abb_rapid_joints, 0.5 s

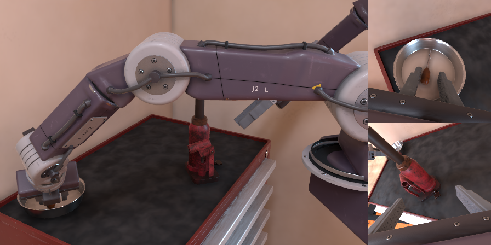R joints -17 64 71 69 50 86, 520 154 132, 3 76 -65, 89 -31 -33, 110. L joints 67 78 57 63 42 70, 427 654 41, 67 5 -74, 9 -100 1, 36. Torso joints 855. Camera -332 567 523, 88 -26 -39, -28 -96 1
T_ROB_R: MoveAbsJ [-17.3,64.0,71.0,68.5,50.4,85.5], vmax, fine, tool0;
T_ROB_R: g_MoveTo 110.0;
T_ROB_L: MoveAbsJ [67.0,77.6,57.3,63.0,41.9,70.3], vmax, fine, tool0;
T_ROB_L: g_MoveTo 36.3;
Set_torso [854.9];

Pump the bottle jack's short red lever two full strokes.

T_ROB_R: MoveAbsJ [-17.3,64.1,70.8,68.5,50.4,85.6], vmax, fine, tool0;
T_ROB_L: MoveAbsJ [69.0,70.0,66.2,62.8,51.2,83.0], vmax, fine, tool0;
T_ROB_L: g_MoveTo 39.3;
